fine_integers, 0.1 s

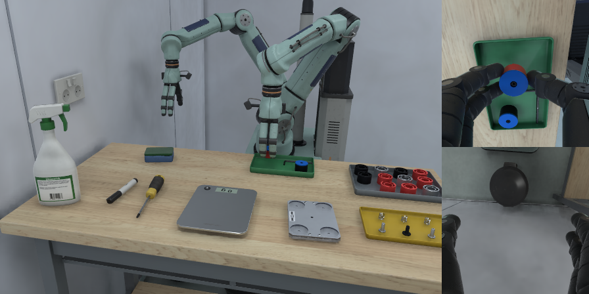R 527 70 70, 0 0 -100, 0 100 0, 152, tips 0 -92 177, 15 90 178, -15 90 178. L 57 491 63, 0 0 -100, 0 -100 0, 30, tips 0 27 177, 15 -25 178, -15 -27 178. Camera -28 1621 496, 20 -91 -36, -98 -21 0
52699,7049,6998,2,31415,2,15230,0,-9176,17671,1517,9014,17823,-1517,9014,17823,5705,49087,6295,-31402,-49,75,2993,0,2658,17652,1517,-2495,17799,-1517,-2675,17839

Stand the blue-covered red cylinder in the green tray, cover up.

52691,7028,7017,3,31416,1,15230,0,-9174,17672,1517,9011,17824,-1517,9011,17824,5905,49186,5278,-31393,-46,70,1500,0,1280,17234,1517,-1569,17514,-1517,-1536,17529
